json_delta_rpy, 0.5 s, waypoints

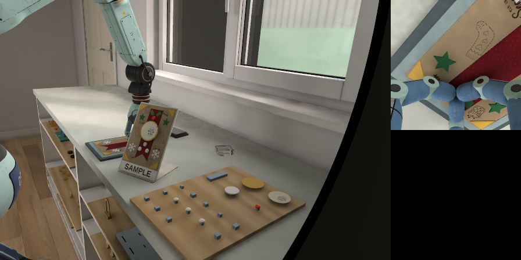R 449 145 9, 2 3 -100, -29 96 2, 4, tips 0 -10 131, 8 5 131, -10 6 133. Base. Camera 60 -740 373, 55 78 -31, 83 -56 4

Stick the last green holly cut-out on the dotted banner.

{"arm": {"position": {"x": 0.2, "y": 1.0, "z": -3.1}, "rotation": {"roll": -0.1, "pitch": 0.2, "yaw": 0.0}, "grip": 0.18, "thumb": {"thumb_x": 0.0, "thumb_y": -13.4, "thumb_z": 2.9}, "index": {"index_x": 12.3, "index_y": 5.9, "index_z": 2.9}, "middle": {"middle_x": -7.1, "middle_y": 1.8, "middle_z": -1.1}}, "base": {"forward": 0.0, "left": 0.2, "turn_left": 0.0}}
